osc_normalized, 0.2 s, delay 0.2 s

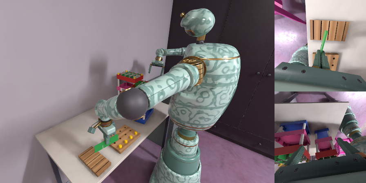R 398 -371 303, -1 50 -87, -100 -2 0, 110. L 374 409 124, 0 0 -100, 93 -37 0, 2. Base. Camera 4 827 679, 39 -82 -42, -89 -45 4

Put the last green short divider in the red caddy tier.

[0.000, 0.000, 0.000, 0.000, 0.000, 0.000, -1.00, 0.013, -0.240, 0.169, 0.003, -0.003, -0.188, 1.00, 0.000, 0.000, 0.000]
